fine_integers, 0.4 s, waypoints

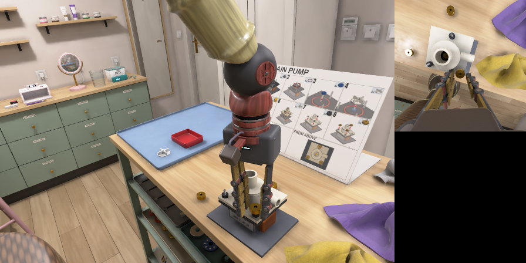R 524 -118 101, 1 0 -100, 31 -95 0, 32. Camera 209 -385 466, 54 73 -42, 77 -63 -11
52410,-11840,10057,30985,4988,190,3189

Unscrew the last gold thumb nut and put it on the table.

52731,-12299,10051,28636,12854,154,1794
